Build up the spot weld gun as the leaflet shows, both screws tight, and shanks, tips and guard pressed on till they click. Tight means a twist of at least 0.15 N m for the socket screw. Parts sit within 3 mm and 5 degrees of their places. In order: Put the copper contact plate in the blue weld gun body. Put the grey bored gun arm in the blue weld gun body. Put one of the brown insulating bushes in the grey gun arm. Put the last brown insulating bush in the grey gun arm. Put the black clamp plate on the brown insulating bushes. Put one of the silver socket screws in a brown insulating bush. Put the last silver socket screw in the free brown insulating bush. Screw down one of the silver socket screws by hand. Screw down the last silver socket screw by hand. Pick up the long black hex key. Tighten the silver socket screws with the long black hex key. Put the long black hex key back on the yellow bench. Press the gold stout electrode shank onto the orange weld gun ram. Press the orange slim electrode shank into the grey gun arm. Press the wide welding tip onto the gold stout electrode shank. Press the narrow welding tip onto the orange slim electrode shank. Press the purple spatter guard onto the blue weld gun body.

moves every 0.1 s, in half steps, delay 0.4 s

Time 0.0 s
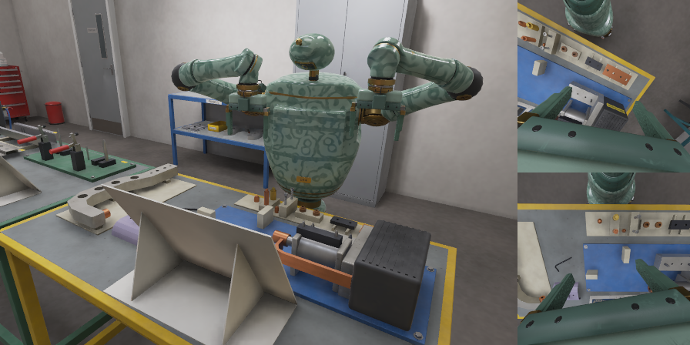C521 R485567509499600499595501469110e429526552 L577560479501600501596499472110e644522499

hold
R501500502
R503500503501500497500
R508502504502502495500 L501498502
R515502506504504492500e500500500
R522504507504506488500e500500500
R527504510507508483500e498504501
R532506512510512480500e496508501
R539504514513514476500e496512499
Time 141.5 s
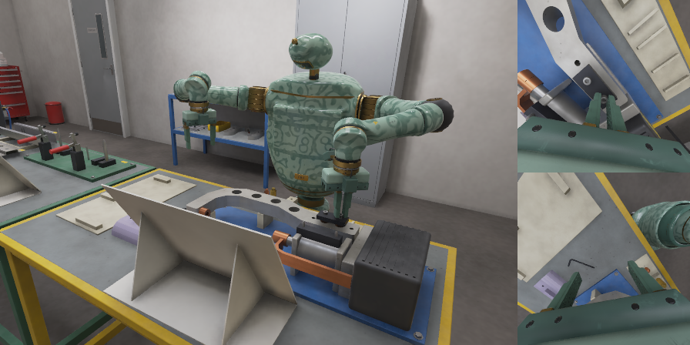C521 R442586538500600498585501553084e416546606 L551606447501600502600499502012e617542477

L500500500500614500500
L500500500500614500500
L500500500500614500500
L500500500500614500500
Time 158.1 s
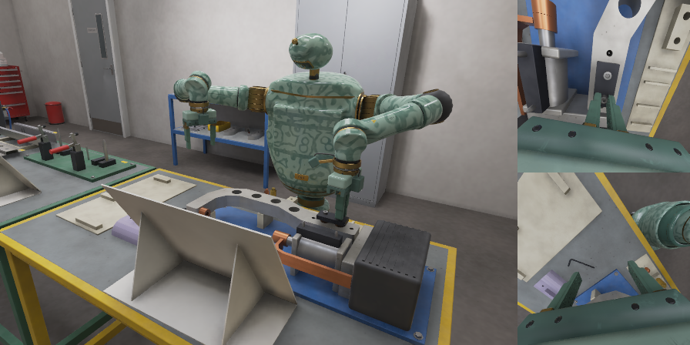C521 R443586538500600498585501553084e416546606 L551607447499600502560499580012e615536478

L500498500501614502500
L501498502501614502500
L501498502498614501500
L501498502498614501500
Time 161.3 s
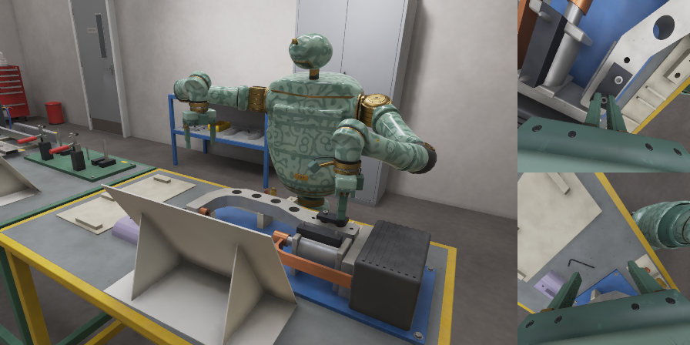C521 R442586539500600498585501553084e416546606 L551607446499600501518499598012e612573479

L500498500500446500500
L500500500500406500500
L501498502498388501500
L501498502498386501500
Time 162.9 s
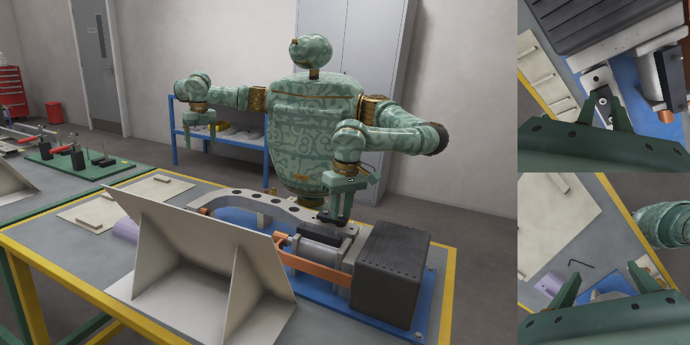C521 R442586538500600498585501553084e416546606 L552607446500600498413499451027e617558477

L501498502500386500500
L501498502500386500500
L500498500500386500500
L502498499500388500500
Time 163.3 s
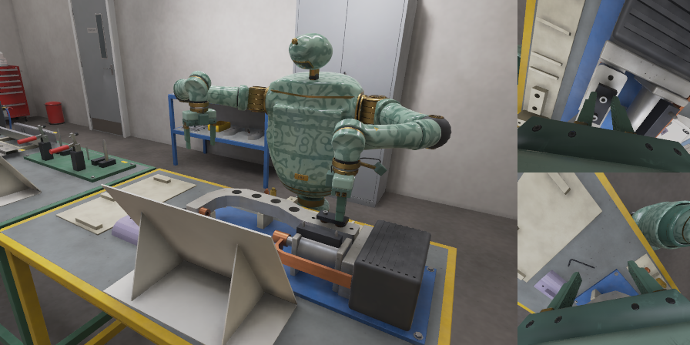C521 R442586538500600498585501553084e416546606 L552607447501600498478499403027e617553477

L503498501501386502500
L501500502501386502500
L501500502500386500500
L498498501500386500500
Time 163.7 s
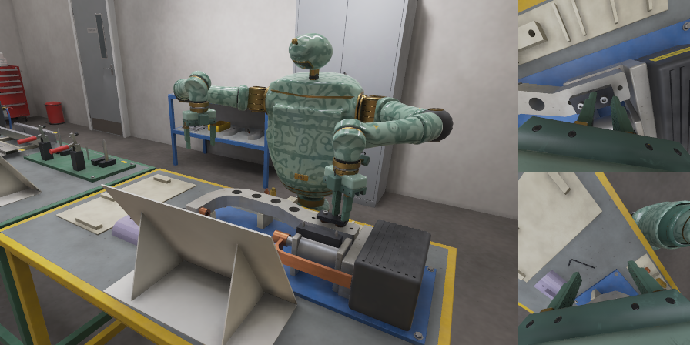C521 R442586538500600498585501553084e416546606 L551607447502600500557499418027e617548477

L500498500500386500500
L500498500501386502500
L501498502501386502500
L501498502500400500500
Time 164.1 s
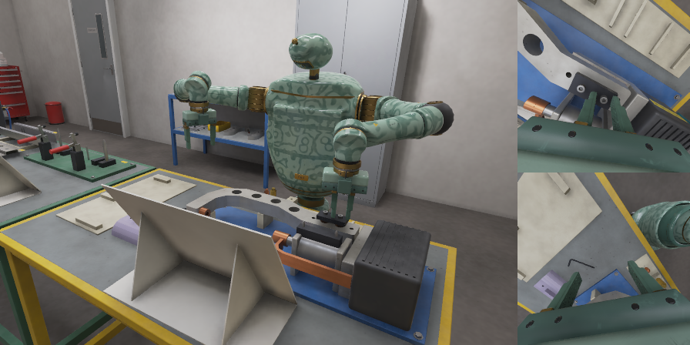C521 R443586538500600498585501553084e416546606 L551607447501600501599499487027e617543477

L501500502500442500500
L500500500500480500500
hold
hold
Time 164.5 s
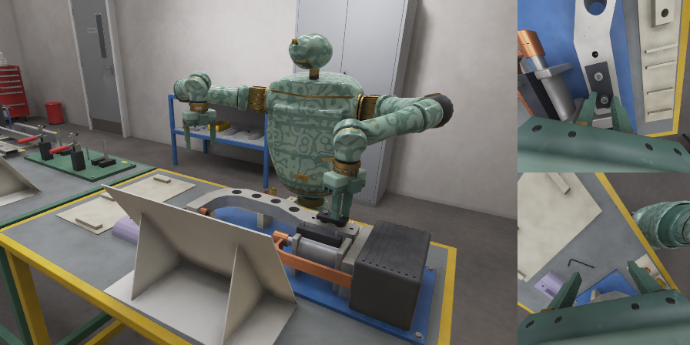C521 R443586538500600498585501553084e416546606 L551607447499600502576499565027e616538478

L501498502500502500473
hold
hold
hold
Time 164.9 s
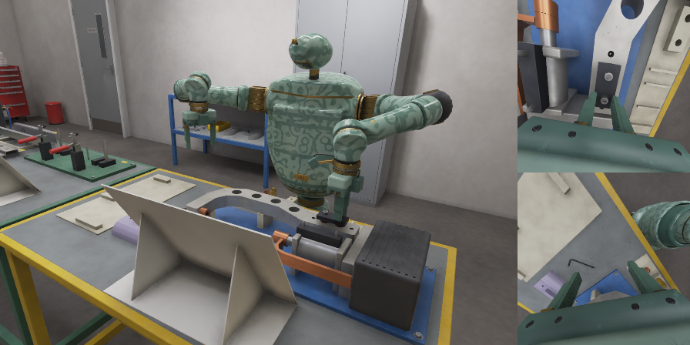C521 R443586538500600498585501553084e416546606 L551607446499600502556499583027e615536478

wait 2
L502498499500514500500
L500498500500554500500
L500498500500594500500
L499498498500612500500
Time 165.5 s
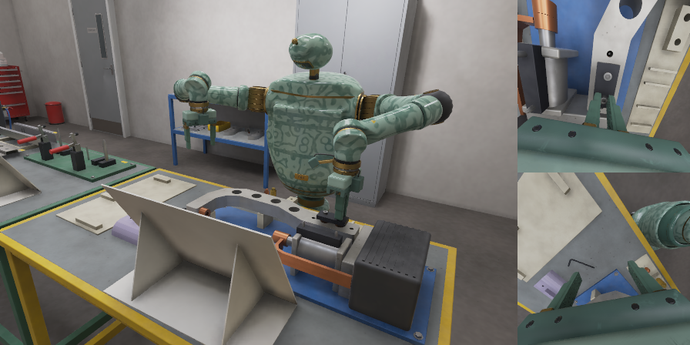C521 R443586539500600498585501553084e416546606 L551607447499600502557499582012e615536478

L499498498500616500500
L499498498498614501500
L499498498499614503500
L500498500501616502500
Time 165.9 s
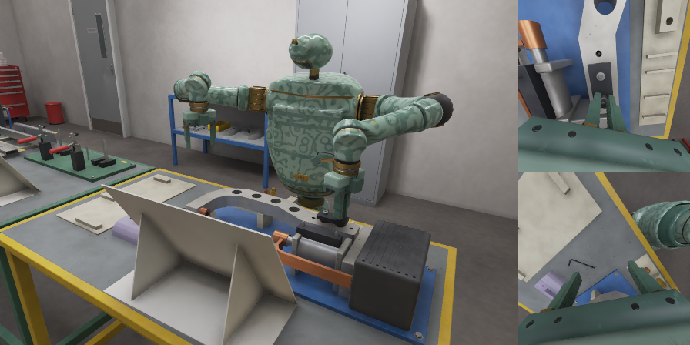C521 R443586538500600498585501553084e416546606 L551607447500600502582499557012e616539478

L500498500500616500500
L500498500498616501500
L500498500498614501500
L500498500498616501500
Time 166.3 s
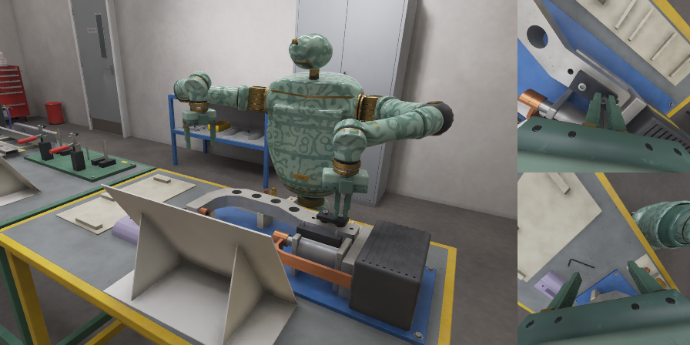C521 R443586538500600498585501553084e416546606 L551607447501600502597499477012e617545477

L501498502500472500500
hold
hold
hold
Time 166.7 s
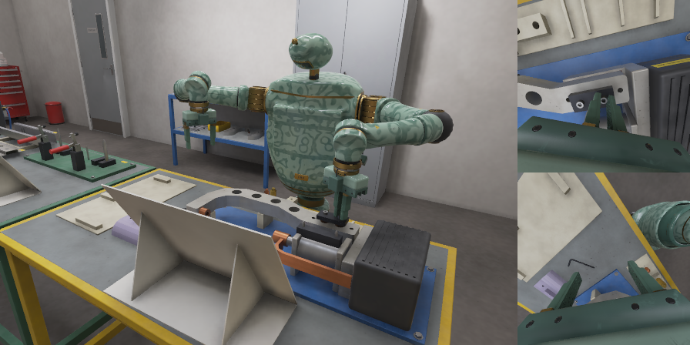C521 R442586538500600498585501553084e416546606 L552607447502600500549499413012e617550477

hold
R498516494500504500460 L501500502500500500516
R497532486500514500460
R496536482500532500460
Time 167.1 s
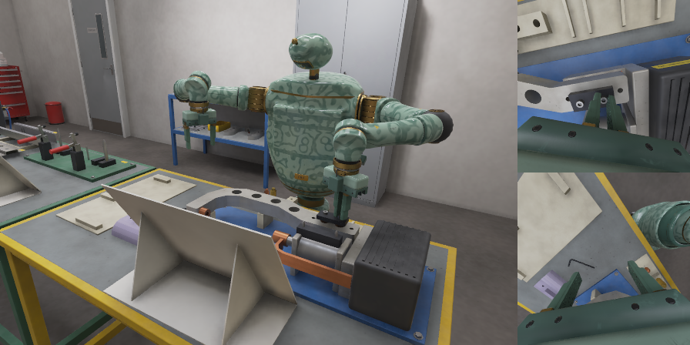C521 R442586538500600498585501553084e416546606 L552607447502600500559499419012e618549477

R495530485500546500486
R497518491498534501500 Le500514500
R499506498498514501500 Le500528500
Le497536499
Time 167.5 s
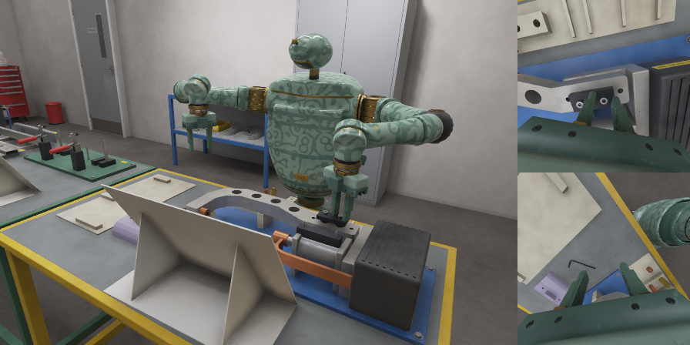C521 R442590537500600499587501549044e416547605 L552607448502600500559499420028e618549477

Le497536499
R501508496500518500500 L500492500e497524499
R497520491500544500500 L501480502e498508501
R496526489500560500500 L498460511503500503500e503490501
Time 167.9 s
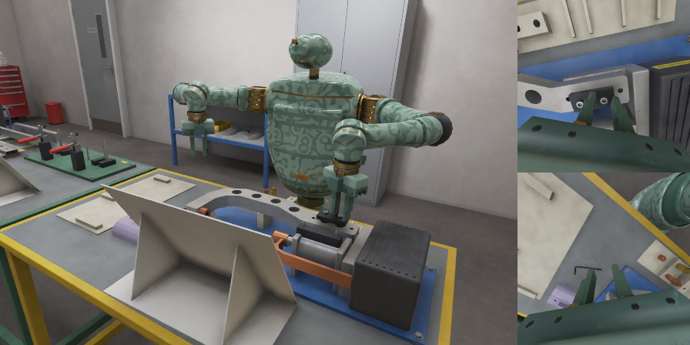C521 R441594535499600498596501528030e416548604 L552607448502600500559499419028e618552477

R496526489500566500500 L493440523507498508500
R496526489500566500500 L487426543517494518500
R495524487500564500500 L482416559529490528500
R496524489498564501500 L478410571537486534500
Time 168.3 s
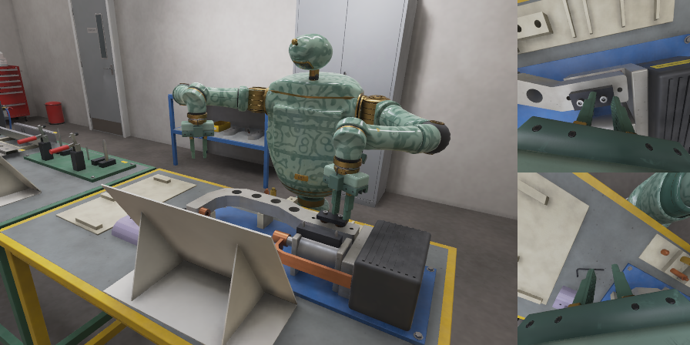C521 R440596534499600499599501514030e416548603 L552606447502600500559499419028e617557477

R497524491498564501500 L476408576541486539500
R497524491499564498500 L474408579543486538500
R499524490499564498500 L476406578544486536500
R499522490500558500500 L481416568538490531500
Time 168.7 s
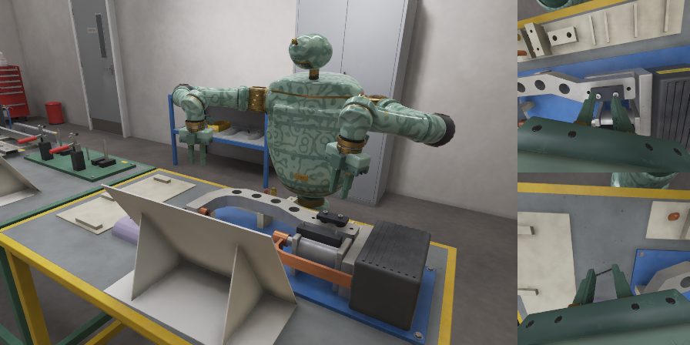C521 R439602532499600500594501467030e416549601 L549591456489599511561516423028e621551478

R499520490498550501500 L485434554529494524500e514514504
R497518491498546501500 L488446544523496517500e490550495
R497520491500550500500 L490454537517496511500e464578489
R495524487500558500500 L493464530e468556492
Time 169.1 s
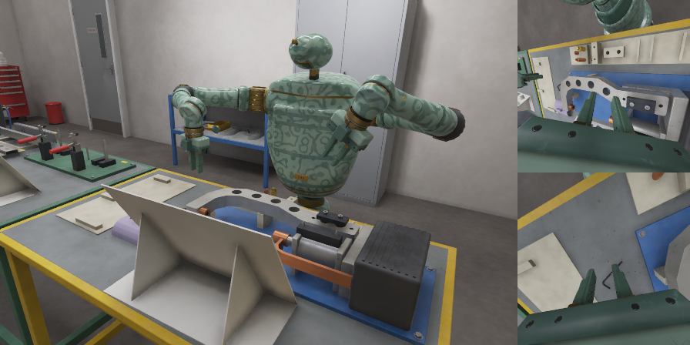C521 R438607530499600500568501427030e417549599 L544572472462585536560552439028e628548480

R495528487500558500500 L496480518503498503500
R495528487500554500500
R496528489500538500500 L499498504
R495528487498518501500
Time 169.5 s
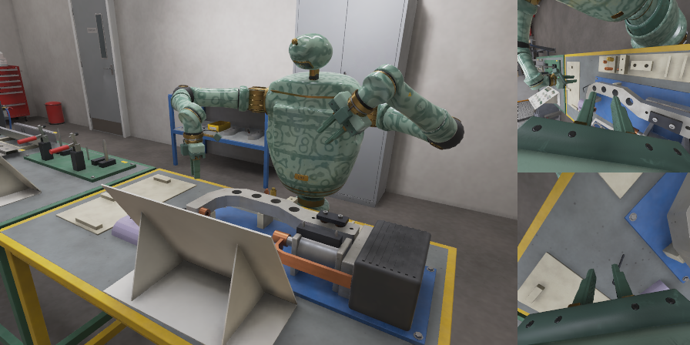C521 R437612529499600500537501407030e417550597 L541559482450573548554569451028e626556479

R497518491498506501500
hold
hold
hold
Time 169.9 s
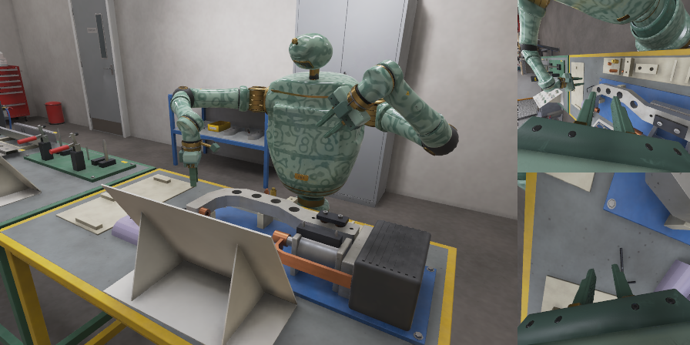C521 R436618526499600502501502400030e418551593 L540556484449571548554570453028e625559479

hold
R500500500
R502500499
hold
hold
